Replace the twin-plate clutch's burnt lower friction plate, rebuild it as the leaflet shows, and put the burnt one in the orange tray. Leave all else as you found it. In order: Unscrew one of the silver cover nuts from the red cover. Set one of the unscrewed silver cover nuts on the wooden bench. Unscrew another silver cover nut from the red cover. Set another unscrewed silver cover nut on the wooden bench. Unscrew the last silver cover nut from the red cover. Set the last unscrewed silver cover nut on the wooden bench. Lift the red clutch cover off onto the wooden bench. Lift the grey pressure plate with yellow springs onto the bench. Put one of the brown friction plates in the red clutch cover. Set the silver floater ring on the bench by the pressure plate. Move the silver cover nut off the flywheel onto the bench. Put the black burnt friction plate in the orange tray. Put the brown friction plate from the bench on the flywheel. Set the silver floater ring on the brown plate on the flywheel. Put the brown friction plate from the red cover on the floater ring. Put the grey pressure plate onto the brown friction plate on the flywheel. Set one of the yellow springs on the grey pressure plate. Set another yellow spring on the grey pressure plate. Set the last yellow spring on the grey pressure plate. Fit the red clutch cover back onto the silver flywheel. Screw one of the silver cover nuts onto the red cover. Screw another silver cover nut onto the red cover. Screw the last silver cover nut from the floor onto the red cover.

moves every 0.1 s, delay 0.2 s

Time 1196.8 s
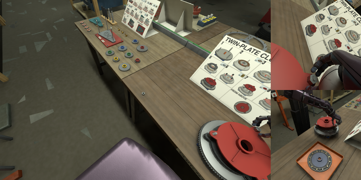C554 R621612281498600499515501599028t513519604i520559605m505560605r492534555l482533550e602541200 E550555

R498500500501451500500e500523524
R498500501501447500500e498517539
R497499501501451501500e496513545
R497499501501470501500e496507530
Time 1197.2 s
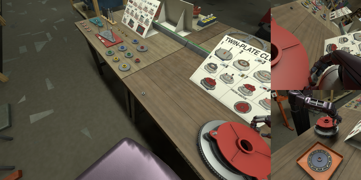C554 R621612281499600499455501589028t513519604i520559605m505560605r492534555l482533550e602551205 E550555

hold
hold
hold
hold
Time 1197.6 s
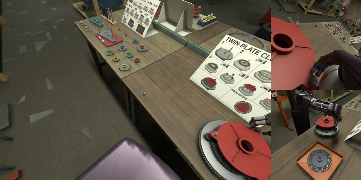C554 R621612281498600500426499568028t513519604i520559605m505560605r492534555l482533550e601554216 E550555

hold
hold
R499500501
hold
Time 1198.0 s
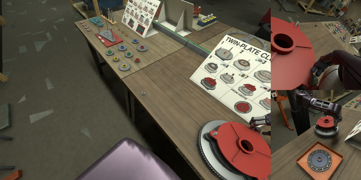C554 R621612281498600499427499568028t513519604i520559605m505560605r492534555l482533550e601554216 E550555

hold
hold
Rt500505500i500493500m500495500
R499499500i500491500
Rt500505500i500496500m500495500
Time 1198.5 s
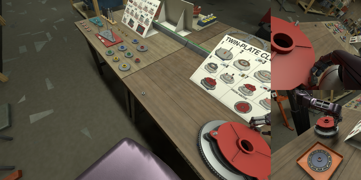C554 R621612281498600499427499568028t513519604i520559605m505560605r492534555l482533550e601554217 E550555

Rt500504500i500496500m500495500
Rt500504500m500495500
Rt500501500i499500500m501500500
Rt500504499i499499499m500499499l500500499
